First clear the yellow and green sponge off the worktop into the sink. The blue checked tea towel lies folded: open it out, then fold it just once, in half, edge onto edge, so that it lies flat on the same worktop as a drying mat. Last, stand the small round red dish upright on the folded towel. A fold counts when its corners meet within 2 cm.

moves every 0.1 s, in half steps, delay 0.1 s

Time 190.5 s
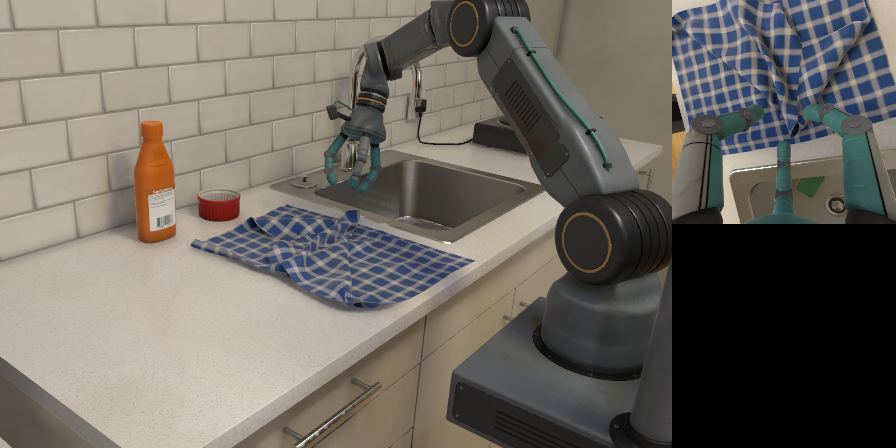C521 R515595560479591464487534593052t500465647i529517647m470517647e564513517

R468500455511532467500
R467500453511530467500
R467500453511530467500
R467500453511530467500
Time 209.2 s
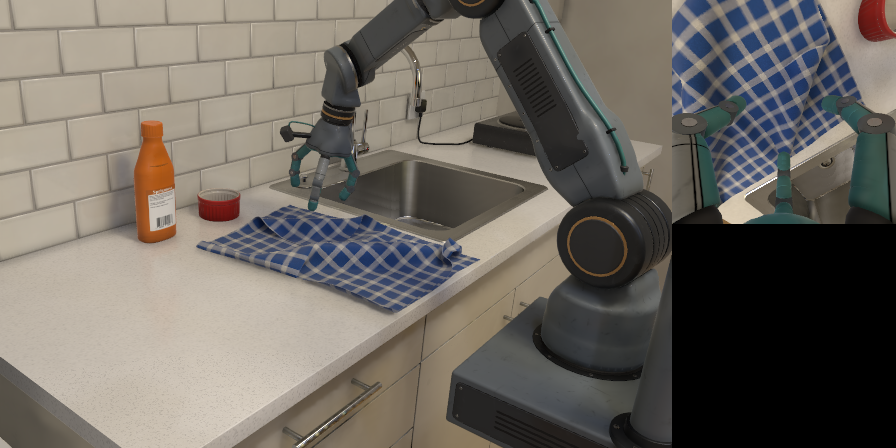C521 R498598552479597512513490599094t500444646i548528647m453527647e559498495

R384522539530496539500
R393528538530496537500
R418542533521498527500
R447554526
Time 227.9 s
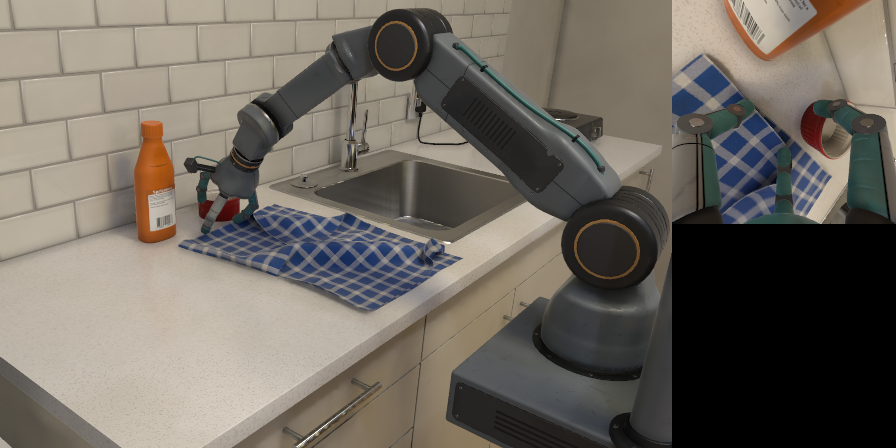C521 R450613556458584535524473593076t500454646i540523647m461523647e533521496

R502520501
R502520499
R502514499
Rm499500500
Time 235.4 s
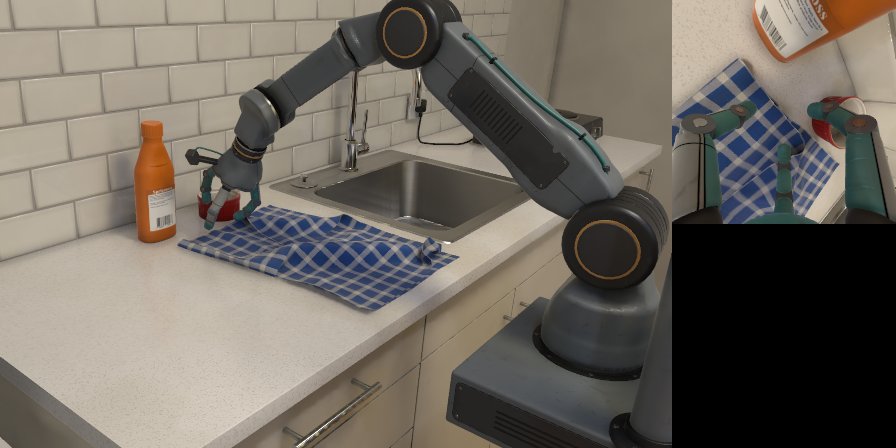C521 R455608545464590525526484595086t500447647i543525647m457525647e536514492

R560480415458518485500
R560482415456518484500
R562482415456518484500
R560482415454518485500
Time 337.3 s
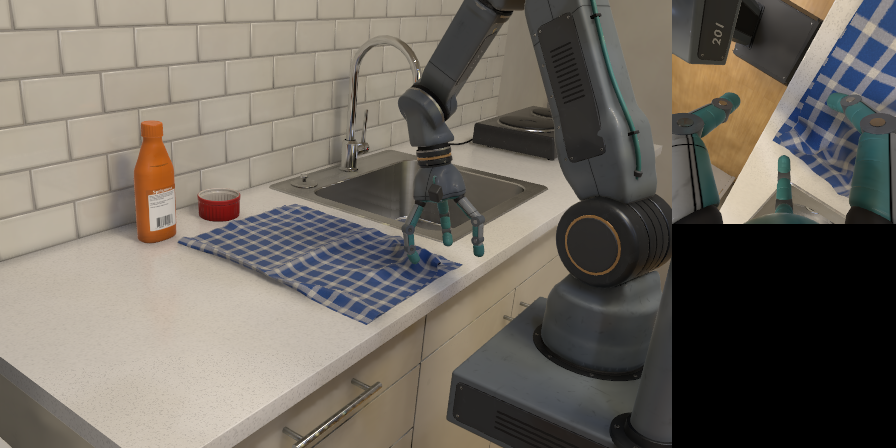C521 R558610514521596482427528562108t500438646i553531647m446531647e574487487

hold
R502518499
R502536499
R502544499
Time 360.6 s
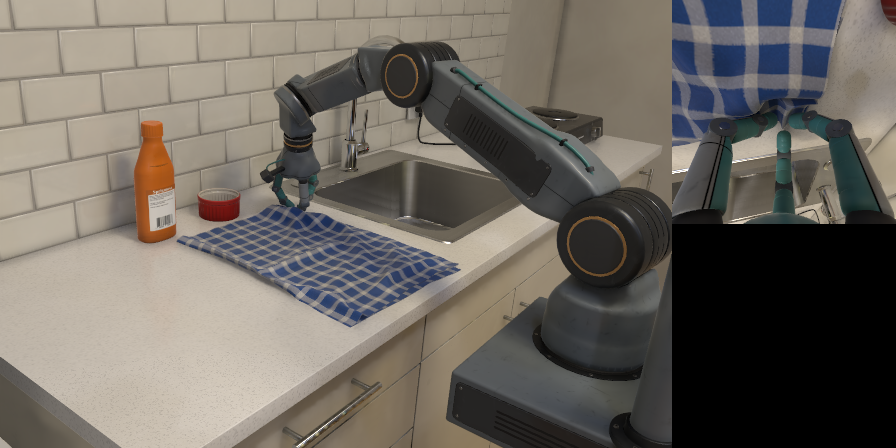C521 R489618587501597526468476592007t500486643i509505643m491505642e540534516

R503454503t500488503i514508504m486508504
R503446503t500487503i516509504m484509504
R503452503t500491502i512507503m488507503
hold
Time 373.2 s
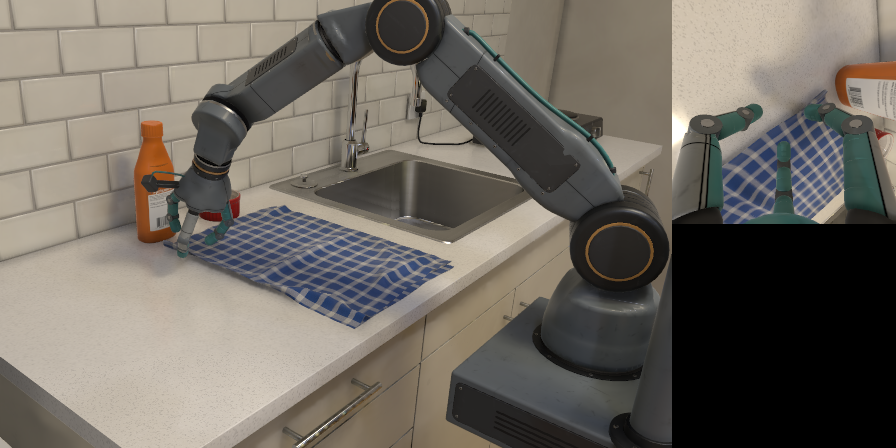C521 R449608509473593524511478597055t500464647i531518647m469518647e532508472

R584476396479486473500
R581478401479486473500
R558482430
R531490464
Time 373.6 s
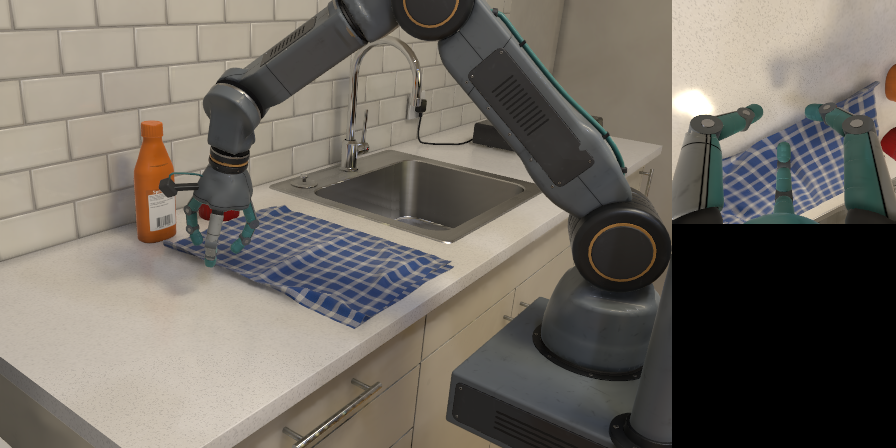C521 R461604493485598513501487599055t500464647i531518647m469518647e537502468

hold
R504498499497500497500
hold
R502498501
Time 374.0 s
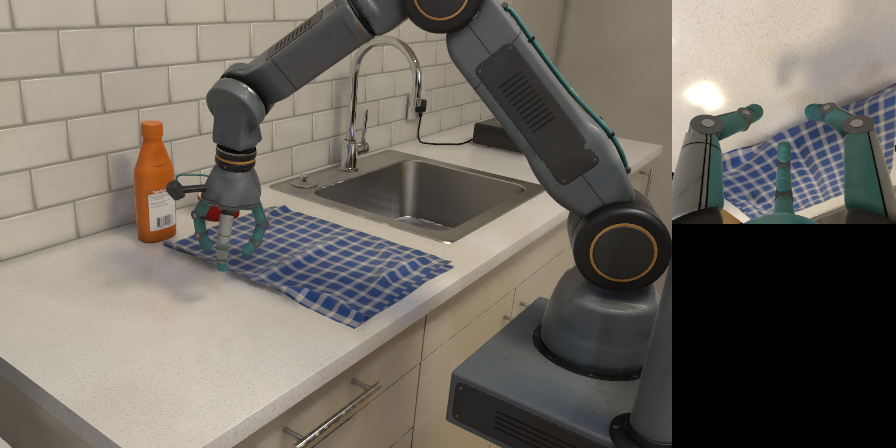C521 R465603488489599509498490600055t500464647i531518647m469518647e538501466

hold
R524498510t500489500i510506500m490506500
R564498527t500479500i518511500m482511500
R602498542
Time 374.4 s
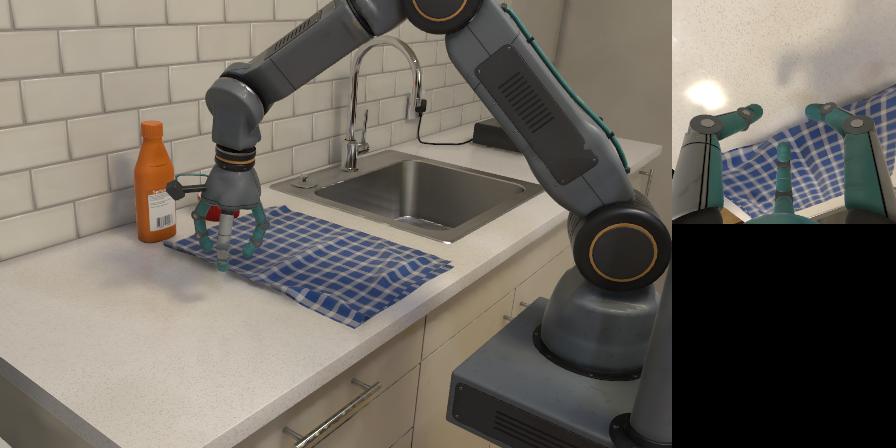C521 R466603488489599509498491600059t500462647i533519647m467519647e539501466

R624498551
R629498553
R629498555
R626498558501498498500
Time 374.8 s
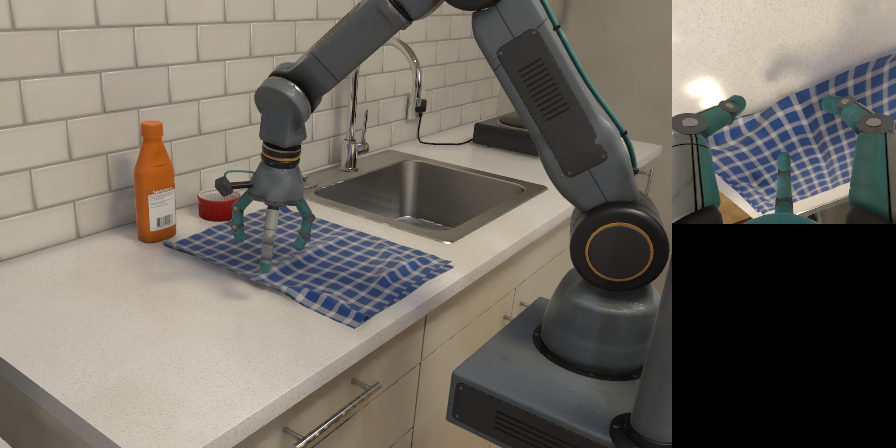C521 R484603496489599509498491600096t500444647i548528647m452528647e550493469

R623498561502496493500
R618500567502494487500
R614502574505490482500
R610504580506488477500
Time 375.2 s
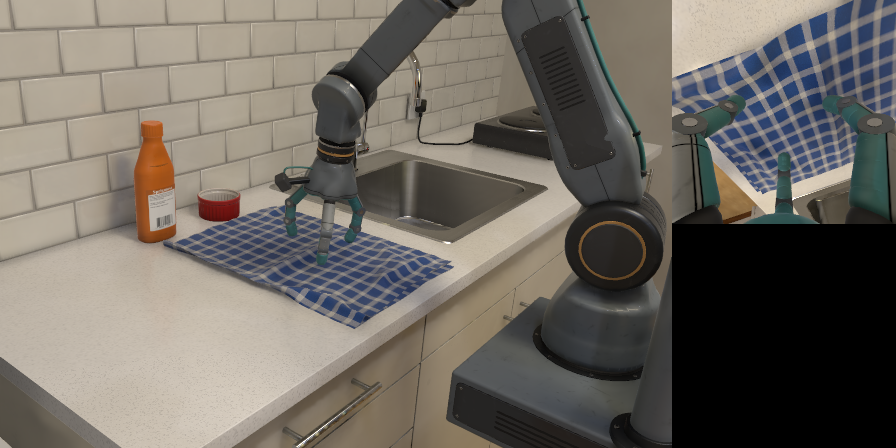C521 R506603506491599509496490599097t500444647i549528647m451528647e562487472

R608504582505488475500
R608504582505488475500
R608504582507486475500
R608502582507486475500
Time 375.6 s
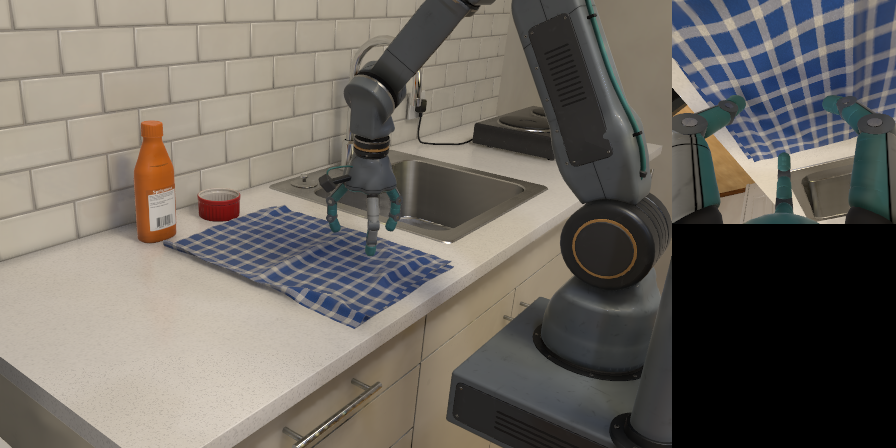C521 R525604519503599511488489599097t500444647i549528647m451528647e567487478

R606502583507486475500
R593516574506488477500
R571538556506492484500
R542546535503496489500
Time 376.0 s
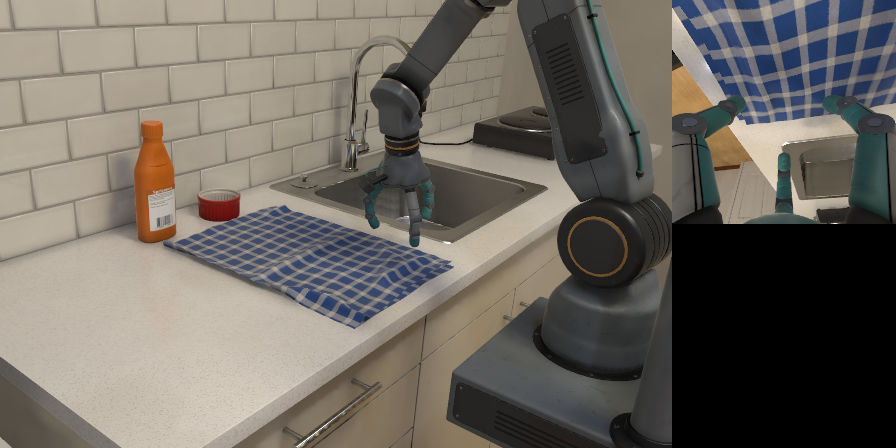C521 R543605533515598515478488597097t500444647i549528647m451528647e571487483

R520534517
hold
hold
hold
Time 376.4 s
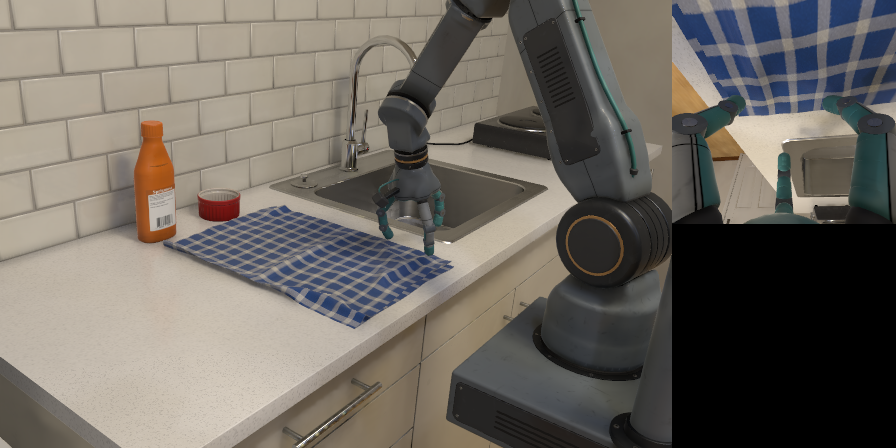C521 R549611537519597516476488596097t500444647i549528647m451528647e569490489

hold
R500514500502498499500
R500528500
R500536500
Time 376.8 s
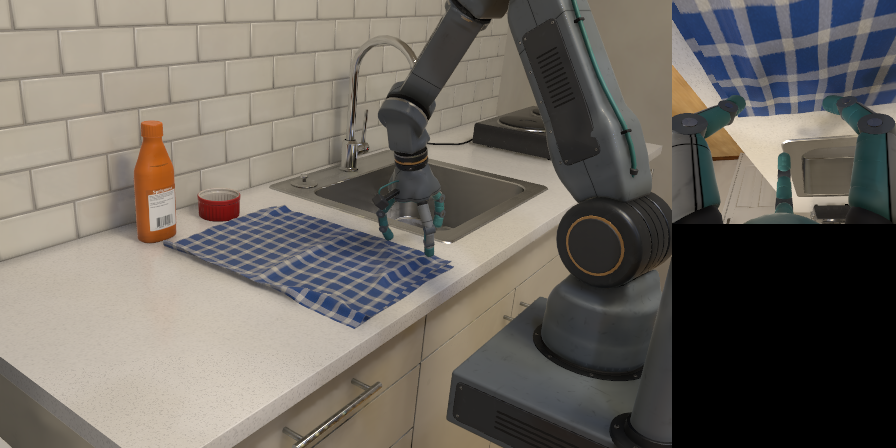C521 R549613537519597517475488596097t500444647i549528647m451528647e569490489

R500532500
R500520500
hold
hold
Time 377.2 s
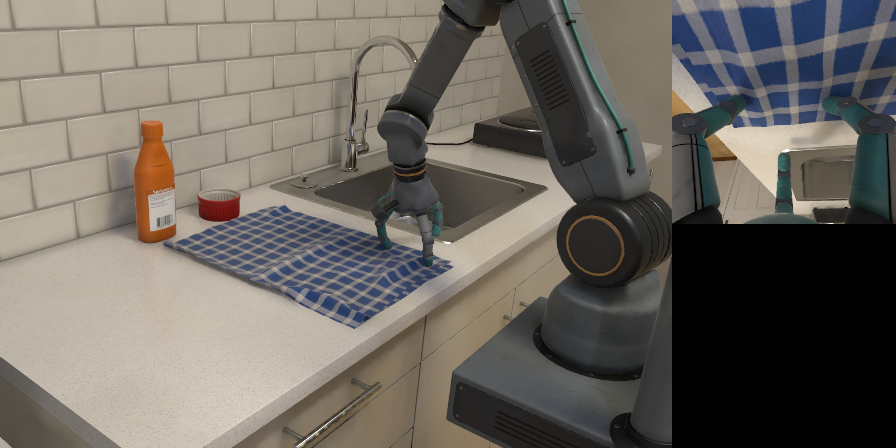C521 R549617537519597518475487596096t500444647i548529646m451528647e567492491

Ri502499500
Rt500499500
hold
R502506499t500496500i505500501m498501500
R504506499t500495500
R508504498t500492500i508501501m496502500
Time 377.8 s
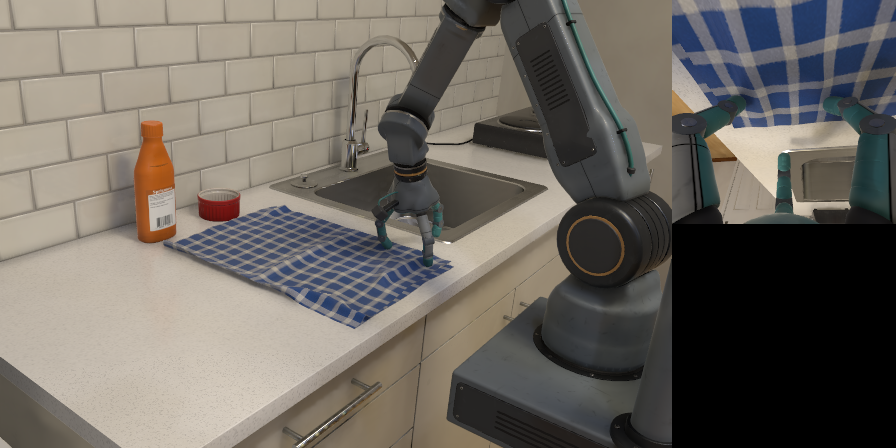C521 R549617537519597517475488596097t500444646i548529646m451529647e567492492

R508504500t500492500i509501501
R510504499501500498500t500489500i511503500m495503500
R510506497t500490499i511503499
R508506498t500488499i513505499m495503500
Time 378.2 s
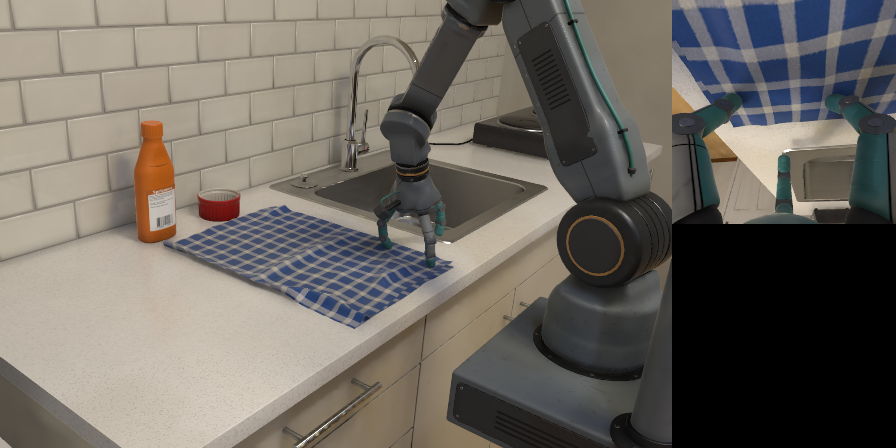C521 R550617537518597518475487596106t500438647i552530647m447531647e568492491

Rt500489498i513505498
R504506499t500490498i513505498
Rt500491498i513505498
hold
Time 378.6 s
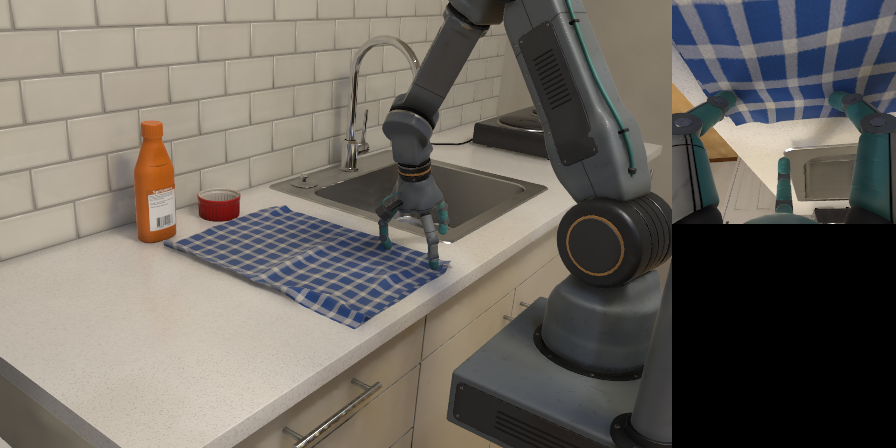C521 R550617537518597518475487596115t500433646i555531647m442533647e568491491

Ri513506498
R500504500
R501498502t500497500
R501488502t500499501i508504498
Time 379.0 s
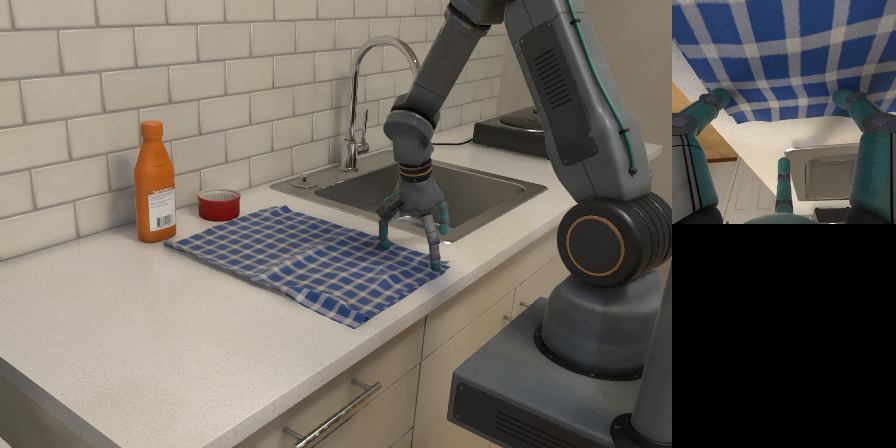C521 R551617537518597518475487596124t500427645i561534647m442534647e568491491

R501474502t500508502i497499501m503498501
R500460500t500517502i483492503m511493501
R501448498t500524501i471485502m522487500
R501452498t500526499i465481499m530483497
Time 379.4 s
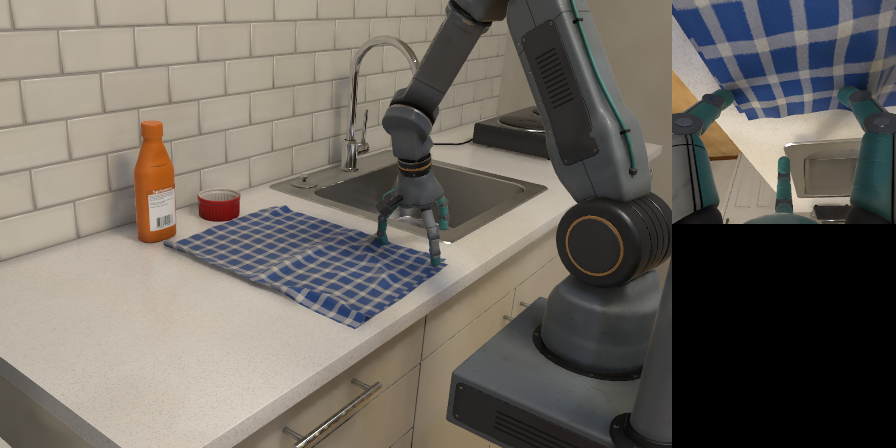C521 R550613537519596518475487596116t500434647i561534647m446531648e569490489

R502468499t500491499i507504498m490506498
Rm480512499
hold
R500498500
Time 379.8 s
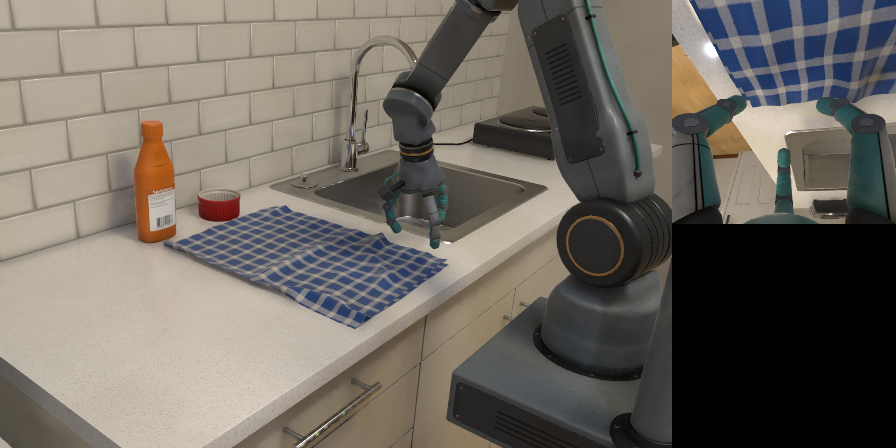C521 R551607537519596518475487596099t500439647i549528648m452528648e572488485

Rt500499500
Ri501501500
hold
R499500502t500499500i501501500m498501500
R482502518500496500500t500497500i502501500m497501500
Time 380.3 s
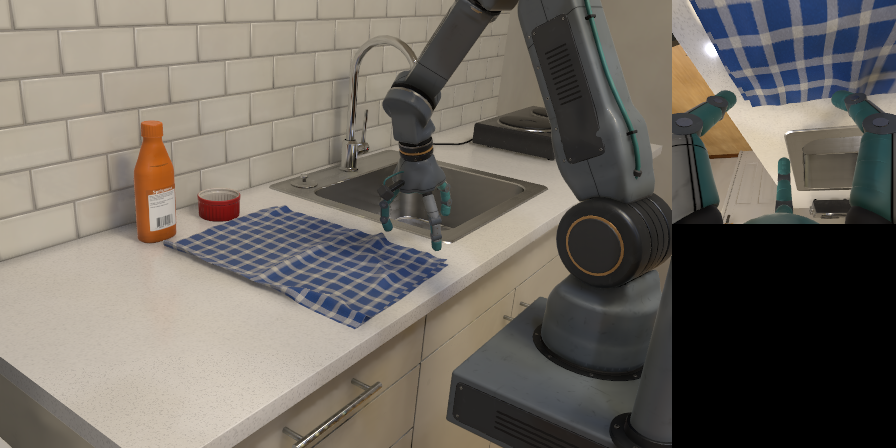C521 R550607537519596518475487596117t500433647i558533646m442533646e572488485

R460504539500490500500i502501500
R440508558500486500500
R433512564501484502500
R448528549501488502500
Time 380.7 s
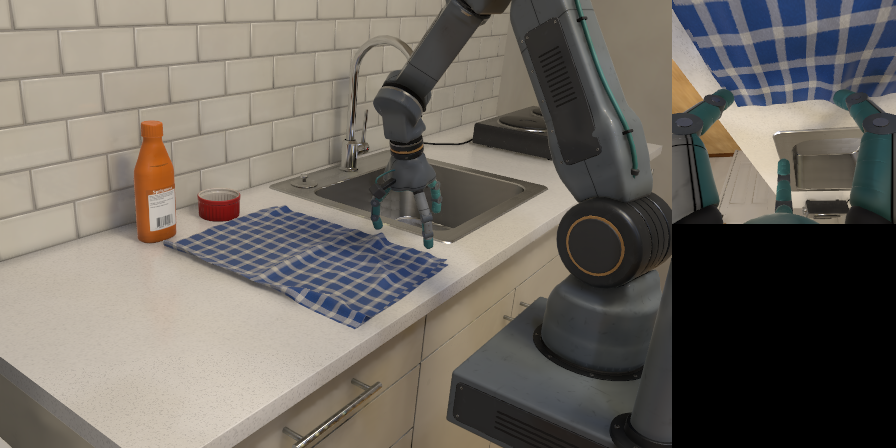C521 R545608542519596519471487595122t500431647i559534647m440534646e569490489

R469542530501492502500
R487548512
R497542503
R500528500
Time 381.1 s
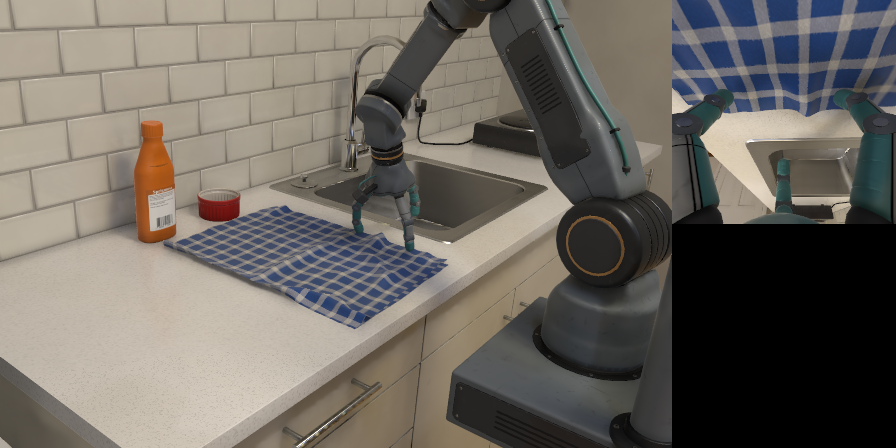C521 R538614549517597519466487593122t500431647i560534647m440534646e563496495

Rt500498500i502501500m498501500
R504506499i503502500
R506506500t500497500m498501500
Rt500495500i506502500m498502500
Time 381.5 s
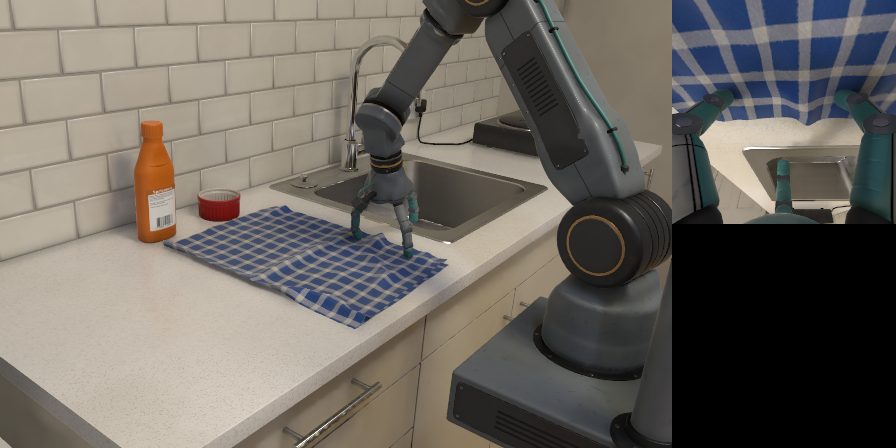C521 R538617549517597519465488593124t500430647i560535647m439535646e562497497

R508506500t500495500i505502500
R508504498t500493499i507503499m497502500
R510504497
Rt500493499i508503499m496502500
